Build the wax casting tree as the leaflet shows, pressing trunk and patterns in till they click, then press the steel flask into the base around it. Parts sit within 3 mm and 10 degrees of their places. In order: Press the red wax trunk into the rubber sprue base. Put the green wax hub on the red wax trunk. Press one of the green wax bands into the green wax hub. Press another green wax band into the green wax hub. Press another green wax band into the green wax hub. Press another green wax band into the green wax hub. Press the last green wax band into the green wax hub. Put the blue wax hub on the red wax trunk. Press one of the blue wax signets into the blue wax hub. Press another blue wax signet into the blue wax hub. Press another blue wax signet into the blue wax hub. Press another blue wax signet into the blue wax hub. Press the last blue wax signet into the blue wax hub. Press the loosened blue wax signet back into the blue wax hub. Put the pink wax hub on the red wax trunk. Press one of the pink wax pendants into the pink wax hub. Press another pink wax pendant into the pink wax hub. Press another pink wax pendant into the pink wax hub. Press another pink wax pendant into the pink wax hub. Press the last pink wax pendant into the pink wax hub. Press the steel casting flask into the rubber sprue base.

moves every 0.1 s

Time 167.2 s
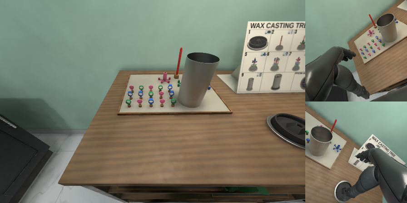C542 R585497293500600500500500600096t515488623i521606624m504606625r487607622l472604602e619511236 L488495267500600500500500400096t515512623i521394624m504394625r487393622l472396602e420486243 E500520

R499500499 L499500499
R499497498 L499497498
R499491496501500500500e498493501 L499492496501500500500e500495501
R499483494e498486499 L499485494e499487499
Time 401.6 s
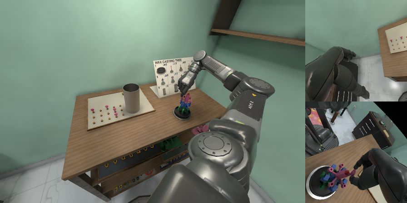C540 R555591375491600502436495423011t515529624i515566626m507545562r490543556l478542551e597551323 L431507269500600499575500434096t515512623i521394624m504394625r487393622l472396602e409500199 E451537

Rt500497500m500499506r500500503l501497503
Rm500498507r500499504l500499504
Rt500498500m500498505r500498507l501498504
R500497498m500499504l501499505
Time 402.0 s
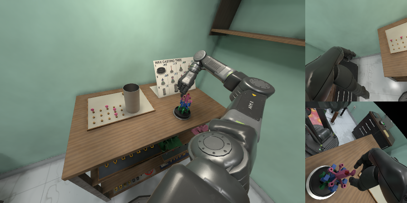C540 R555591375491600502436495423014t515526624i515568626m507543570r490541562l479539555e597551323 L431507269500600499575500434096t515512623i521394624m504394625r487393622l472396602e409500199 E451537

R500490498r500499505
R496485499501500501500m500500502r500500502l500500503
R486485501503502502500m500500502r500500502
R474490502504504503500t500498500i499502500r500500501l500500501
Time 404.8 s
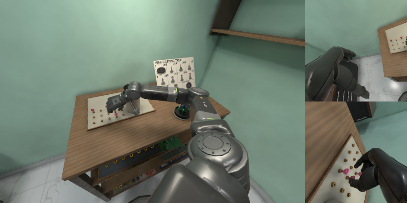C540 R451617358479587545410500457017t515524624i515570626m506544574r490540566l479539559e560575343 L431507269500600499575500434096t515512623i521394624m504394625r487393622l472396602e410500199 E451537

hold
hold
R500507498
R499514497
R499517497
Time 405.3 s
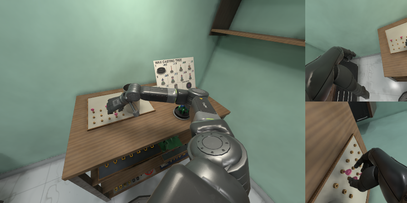C540 R451620358479587545410500457017t515524624i515570626m506544574r490540566l479539559e560576342 L431507269500600499575500434096t515512623i521394624m504394625r487393622l472396602e410500199 E451537

R500515498
R501510499
hold
hold
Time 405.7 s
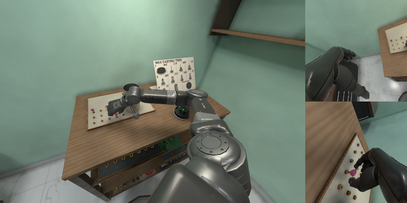C540 R451623358479587545410500457017t515524624i515570626m506544574r490540566l479539559e560577342 L431507269500600499575500434096t515512623i521394624m504394625r487393622l472396602e410500199 E451537

Rt501502500i500496500
Rt501508500i500494500
Rt500510500i500494500
Rt500504500i500494500
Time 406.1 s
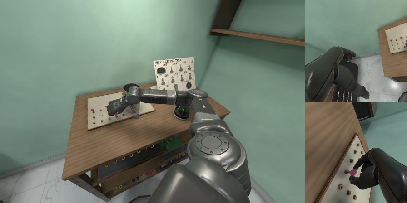C540 R451623358479587545410500457008t515531624i515565626m506544574r490540566l479539559e560577342 L431507269500600499575500434096t515512623i521394624m504394625r487393622l472396602e410500199 E451537

hold
Rt501502499i501494498m500500499r500500499
Rt501509498i501491497m500500497r500500497l500501498
Rt501511497i501491497l501500497
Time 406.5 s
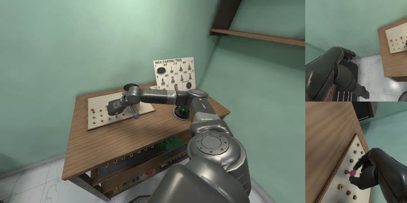C540 R451623358479587545410500457007t515530624i516562625m506544573r490540565l479539559e560577342 L431507269500600499575500434096t515512623i521394624m504394625r487393622l472396602e410500199 E451537

R500498498t500511497m500500497r500500497l501501497
R500492498t501511497i502491497m500500497r500500497l501501498
R500484498m500500497r500500497l500500498
R500480499m500500497r500500497l500500498
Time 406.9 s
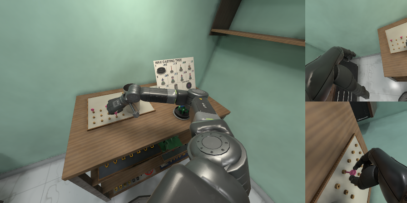C540 R451619358479587545410500457006t515531624i516561625m506544569r490540561l479540555e560577342 L431507269500600499575500434096t515512623i521394624m504394625r487393622l472396602e410500199 E451537

R500482498
R500489498m500500497r500501497l500501498
R500495498
Rm500500497l500501498
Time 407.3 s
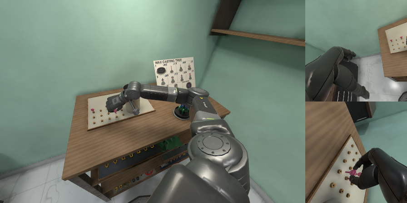C540 R451616358479587545410500457006t515531624i516562625m506544566r490541558l479541553e560575343 L431507269500600499575500434096t515512623i521394624m504394625r487393622l472396602e410500199 E451537

Rm500500497r500501498
hold
R502497498
R504492498m500501499r499501499l500501499
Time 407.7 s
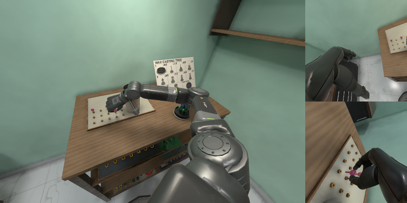C540 R452615358479587545410500457006t515532624i516562625m506544563r490542556l478541551e560575343 L431507269500600499575500434096t515512623i521394624m504394625r487393622l472396602e410500199 E451537

R515488498500499500500
R529489498500497500500
R545491497500496500500
R555491496500495500500
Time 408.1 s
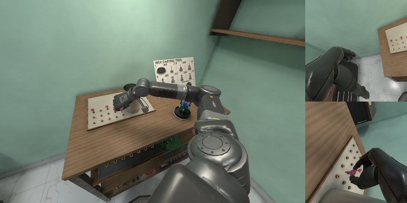C540 R464611357477587544411500454007t515532624i516562625m506545563r490543556l478542551e570570340 L431507269500600499575499434096t515512623i521394624m504394625r487393622l472396602e410500199 E451537

R560490495500494500500
R561489495500494500500
R561488496500494500500
R561487496500495500500
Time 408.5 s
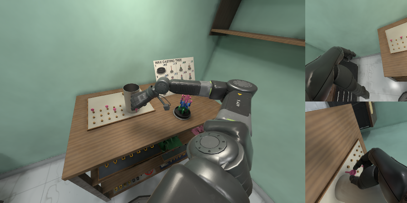C540 R484607356474586543415500448007t515532624i516562625m506545563r490543556l478542551e591556329 L431507269500600499575499434096t515512623i521394624m504394625r487393622l472396602e409500199 E451537

R561486496500495500500e536468462
R560486496500494500500
R560484497499494500500
R560483498499494500500
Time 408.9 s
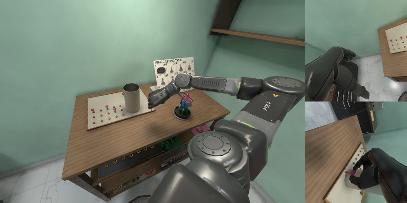C540 R510601355470586541419500441007t515532624i516562625m506545563r490543556l478542551e605544312 L431507269500600499575499434096t515512623i521394624m504394625r487393622l472396602e409500199 E451537

R560482498500494500500
R560482499500494500500
R560481501500494499500
R560480503499494499500t502511497i500491498r500501500
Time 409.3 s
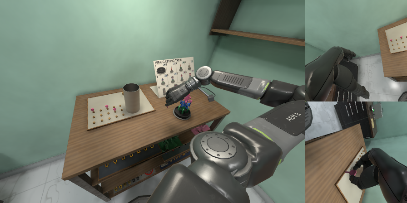C540 R533593355467586539424500435007t515532624i516562625m506545563r490543556l478542551e614542296 L431507269500600499575500434096t515512623i521394624m504394625r487393622l472396602e409500199 E451537

R559480505499494499500
R558480508499494499500
R557481513500494499500
R556483519500495499500
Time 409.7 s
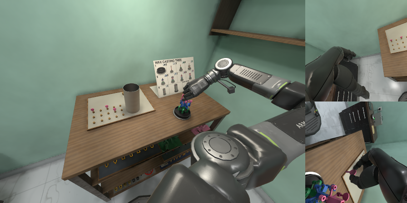C540 R555585359464586536429500429006t516533624i515563626m506545563r490543556l478542551e616543290 L431507269500600499575500434096t515512623i521394624m504394625r487393622l472396602e409500200 E451537

R549489524500495499500
R540498528500495499500e490502529
R525507524
R513514514500498499500
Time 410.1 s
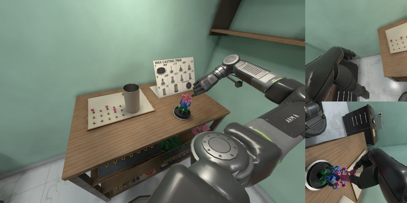C540 R568585368462586534433500425006t516533624i515563626m506545563r490543556l478542551e614544296 L431507269500600499575500434096t515512623i521394624m504394625r487393622l472396602e409500199 E451537

R504514504t501509498i502489497
R501509499
hold
hold
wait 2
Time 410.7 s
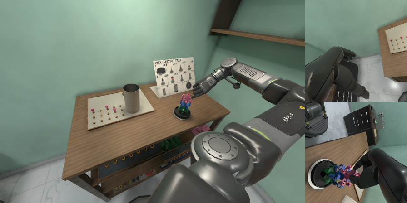C540 R569589369462586534434500425006t516532624i516562626m506545563r490543556l478542551e613545298 L431507269500600499575500434096t515512623i521394624m504394625r487393622l472396602e409500199 E451537

R499500499500497499500
R499501499500495497500
R499505499500495497500
R500508499
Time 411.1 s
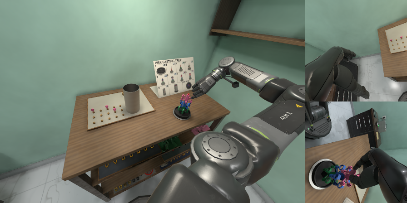C540 R569590369463587531438502422006t516532624i516562626m506545563r490543556l478542551e612545300 L431507269500600499575500434096t515512623i521394624m504394625r487393622l472396602e409500199 E451537

R500510499t500509497
R501509499
hold
hold
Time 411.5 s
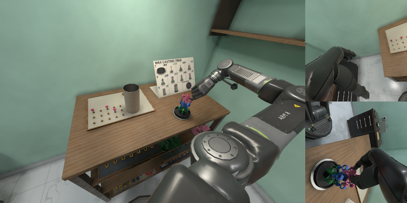C540 R569592369463587532438502422007t515532624i516562626m506545563r490543556l478542551e612545300 L431507269500600499575500434096t515512623i521394624m504394625r487393622l472396602e409500199 E451537

R500499499
R500497499
hold
R500498498
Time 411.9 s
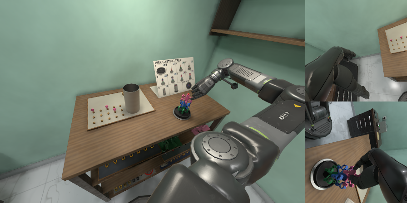C540 R569592369463587531438502422007t516532624i516562626m506545563r490543556l478542551e612545300 L431507269500600499575499434096t515512623i521394624m504394625r487393622l472396602e409500199 E451537

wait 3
Rt500505499i501495499
Rt499500500i500499500
Rt500499500i500501500
Rt500498500i500501500
Rt500498500i500502500
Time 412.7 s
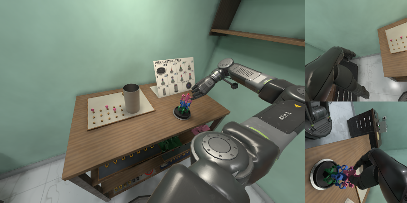C540 R569591369463587531438502422009t516530624i516564626m506545563r490543556l478542551e612545300 L431507269500600499575500434096t515512623i521394624m504394625r487393622l472396602e409500199 E451537

Rt500497500i499503500
Rt500497500i500505499m500498503r500498504l500498503
Ri500503499m500499503l500499503
Rm500499507r500498507l500499503
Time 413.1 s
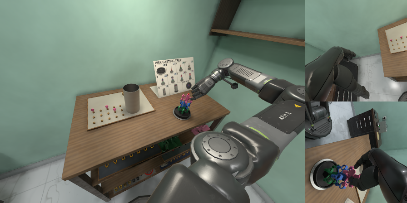C540 R569591369463587532438502422014t516527624i516568625m506544565r490541559l478541553e612545300 L431507269500600499575500434096t515512623i521394624m504394625r487393622l472396602e409500199 E451537

Rm500500506l501498504
R500496499m500500503r500500504
R500489499t499499500m500500502r500500502l501499503
R500487499m500500502r500500502
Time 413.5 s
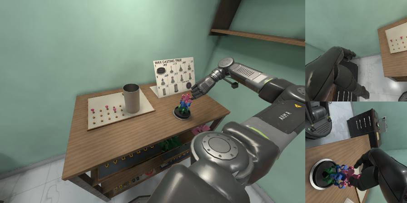C540 R569590369463587531438502422014t515527624i516568625m506544570r490541564l479539557e612545300 L431507269500600499575500434096t515512623i521394624m504394625r487393622l472396602e409500199 E451537

R500491498i499499500l500500502
Rm500500502r500500501
Rm500500502
Rm500500502
hold
Rt500496501i501505501m500500505
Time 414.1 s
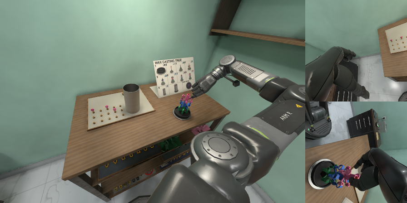C540 R569588369463587531438502422015t515526624i515568625m506543573r490541566l478539559e612545300 L431507269500600499575500434096t515512623i521394624m504394625r487393622l472396602e409500199 E451537

Rt500484502i500518502m499505523
Rt500472501i505529501m497527544
Rt501470498i505530497m498556543l501500501
Rt501477496i506519496m499552526
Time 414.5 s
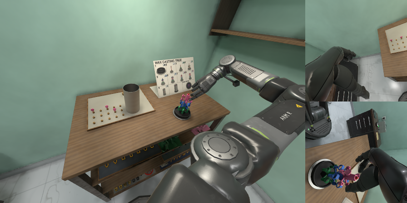C540 R569588369463587531438502422069t515500626i519598627m503570619r490541566l479539559e612545300 L431507269500600499575500434096t515512623i521394624m504394625r487393622l472396602e409500199 E451537

Rt500488497i505508498m503533505
Rm503515500
hold
hold
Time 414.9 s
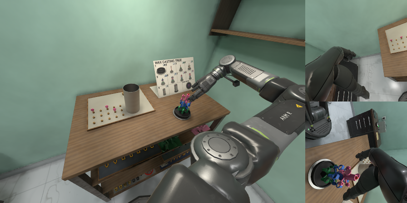C540 R569588369463587531438502422096t515488623i523604625m506605625r490541566l479539560e612545300 L431507269500600499575500434096t515512623i521394624m504394625r487393622l472396602e409500199 E451537

hold
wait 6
R497492499500502500500t500508502i500496501m500496500
R491485500499505499500t500514502i500491501m500491500
R478480501499510499500t500515501i500489500m500489499
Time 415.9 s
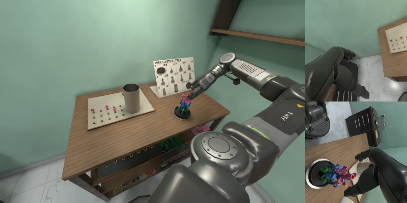C540 R567585370464588532436502423091t515495625i523599626m507602626r490541566l479539560e612544300 L431507269500600499575500434096t515512623i521394624m504394625r487393622l472396602e409500199 E451537

R465480502498515498500t500511500m500489500
R454481502497519498500t500509499i500492499m500488500
R449484501497520498500t500511500i500489500m500488500e493489509
R447486500497520498500t500513500i500488500m500488500
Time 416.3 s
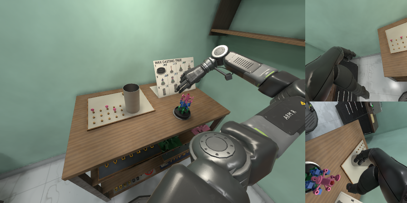C540 R549577371477590536418502443058t515512624i523584625m507585625r490541566l479539560e611541301 L431507269500600499575500434096t515512623i521394624m504394625r487393622l472396602e409500199 E451537

R446488498497521498500t500512500i500488500m500488500
R446489497497521499500t500509500i500488500m500488500
R446491496497521500500t500509500i500488500m500488500
R446492495496521500500t500509500i500489500m500488500
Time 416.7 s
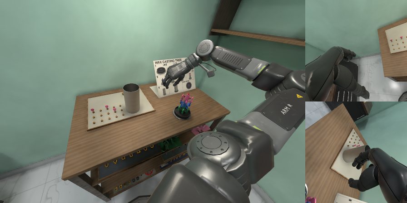C540 R532574371488592536407502464033t515523625i523571625m507571626r490541566l479539560e608537305 L431507269500600499575500434096t515512623i521394624m504394625r487393622l472396602e409500199 E451537

R445494493496521500500t500501499i500499499m500498499
R445495492496521500500t501507498i500496499m500496498r500500498l500500498e477494530
R447497492497521501500t500503500i500497500m500498500r500499500l500501500e474495531
R453499492497519501500t500502500i500499500m500498500l500501500e474501532
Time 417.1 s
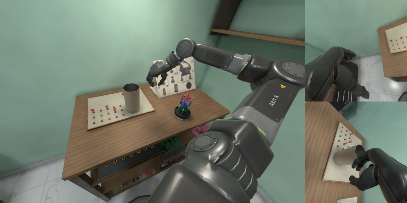C540 R508572368500595532400502495019t515530624i524564625m507564625r490540565l479539559e600533314 L431507269500600499575500434096t515512623i521394624m504394625r487393622l472396602e409500199 E451537

R460501492497516501500t500504500i500498500m500497500r500500499l500500499e475508531
R465501493498514501500t500498500i500501500m500501500r500500501l500499500e474502527
R466503493498514501500t500502500i500499500m500499500r500501500e471487521
R464503492498515501500t500499501m500500501r500500501l500500501e467466513
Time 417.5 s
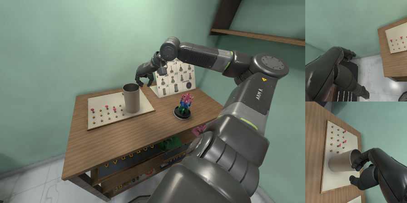C540 R494573366506596528401502515018t515531624i524564625m507564625r490540566l479539559e591532323 L431507269500600499575500434096t515512623i521394624m504394625r487393622l472396602e409500199 E451537

R461505491497516502500t500502500m500499500
R455509490497518502500t500499500i500501500
R451513490497520502500i500500501
R449517490496521502500
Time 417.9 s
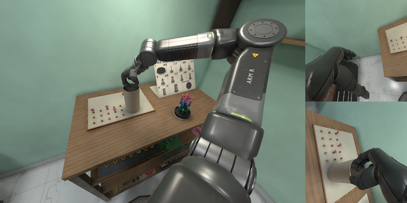C540 R477577363511597522408501539018t515530624i524564626m507563625r490540566l478539560e573513325 L431507269500600499575500434096t515512623i521394624m504394625r487393622l472396602e409500199 E451537

R451521491496520503500i500499500e430474509
R454526494497520503500m500501501e435496517
R457530497497521504500e441515524
R461535502497522504500e445526526
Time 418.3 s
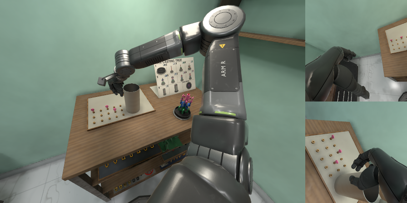C540 R461585361512598514420501560018t515530624i524563625m507564626r490540566l478539560e549508330 L431507269500600499575500434096t515512623i521394624m504394625r487393622l472396602e410500199 E451537

R465539506497522504500e450535526
R472542511498521504500e453534520
R478544514498521504500e455529513
R484544517499520504500e458525508
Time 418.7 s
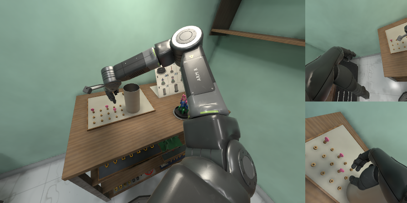C540 R448604365510599506443501582019t515530624i524563625m507564626r490540566l478539560e532520338 L431507269500600499575500434096t515512623i521394624m504394625r487393622l472396602e410500199 E451537

R489542516499518504500
R495535510499513503500
R499526504500507502500
R500513500
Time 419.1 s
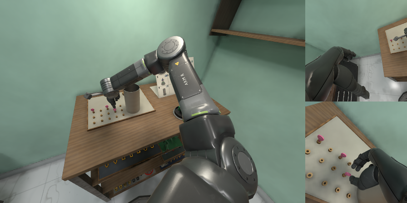C540 R446617370508600504457500590019t515530624i524563625m507564626r490540566l478539560e523527340 L431507269500600499575500434096t515512623i521394624m504394625r487393622l472396602e410500199 E451537

R501504499501501500500
hold
hold
R500507498
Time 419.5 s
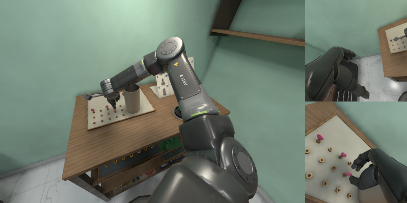C540 R446617370508600504457500590019t515530624i524563625m507564626r490540566l478539560e522528340 L431507269500600499575500434096t515512623i521394624m504394625r487393622l472396602e410500199 E451537

R499514497499499500500
R499518497
R500515498
R501509498
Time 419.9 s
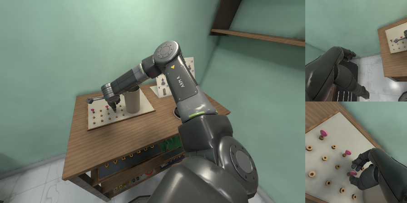C540 R445623369508600503456501590019t515530624i524563625m507564626r490540566l478539560e520531341 L431507269500600499575500434096t515512623i521394624m504394625r487393622l472396602e410500199 E451537

hold
hold
Rt500502500i500498500m500496499
R500500499t500504500i500496500m500494499
Ri500496500
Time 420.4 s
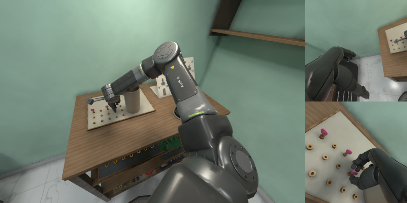C540 R445624369508600503456501590014t515532624i524561625m507560625r490540566l478539560e520531341 L431507269500600499575500434096t515512623i521394624m504394625r487393622l472396602e410500199 E451537

Rt500504500i500495500m500496500
Rt500503500i500495500m500496500
Rt500503500i500495500m500496500
Rt500504500i500495500m500496500
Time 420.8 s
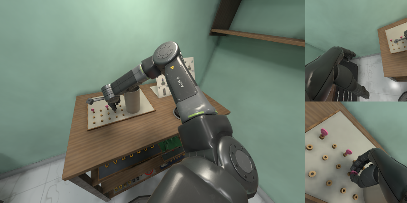C540 R445624369508600503456501590004t515536624i524555625m507555625r490540566l478539560e520531341 L431507269500600499575500434096t515512623i521394624m504394625r487393622l472396602e410500199 E451537

Ri500495500m500496500
Rt500502499i500499499m500499499
Rt500507497i499498498m499498498r500501498l501500498
Rt501512496i499497498m499496498r500500497
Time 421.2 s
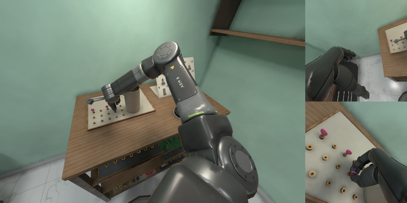C540 R445624369508600503456501590002t515536624i524554625m507554625r490540565l479539559e520531341 L431507269500600499575500434096t515512623i521394624m504394625r487393622l472396602e410500199 E451537

Rm499496498r500500497l501500497
R501498498t501509497i499495498m500495498r500500497
R501491498t501509497i498494498r500500497l501500497
R501484499r500500497
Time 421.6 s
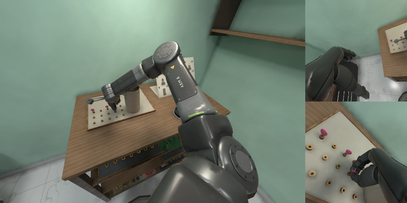C540 R446623369508600503456501590001t515538624i524554625m506554625r490540562l479539556e520531341 L431507269500600499575500434096t515512623i521394624m504394625r487393622l472396602e410500199 E451537

R500481499r500500497l500500498
R500483498r500501497l500500498
R500488498
Rr500501498l500501498
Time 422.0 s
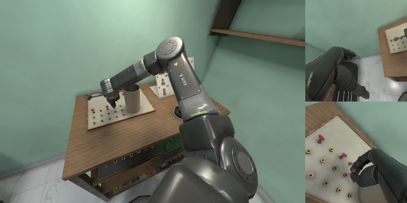C540 R445617369508600503456501590001t515538624i523554625m507554625r491541558l479539553e522527340 L431507269500600499575500434096t515512623i521394624m504394625r487393622l472396602e410500199 E451537

hold
hold
R501491496r499501499l500501499
R503481491e506499501
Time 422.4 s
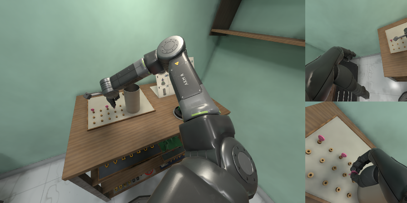C540 R446614369508600503456500590001t515538624i523554625m507554625r490541557l478541551e523527340 L431507269500600499575499434096t515512623i521394624m504394625r487393622l472396602e410500199 E451537

R508470481501499500500e516495501
R515465472r500502499l500501500e521490499
R523461468501497500500e528484496
R530460469500495500500
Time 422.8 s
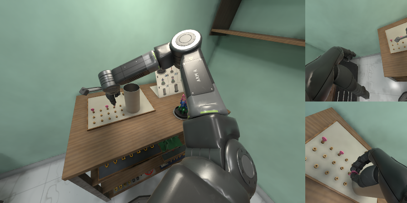C540 R452601359507600505454499589001t515538624i523554625m507554625r490543556l478542551e533522339 L431507269500600499575499434096t515512623i521394624m504394625r487393622l472396602e410500199 E451537

R539462474500494499500
R546465481500495499500
R552469489500495499500
R555473496500495500500
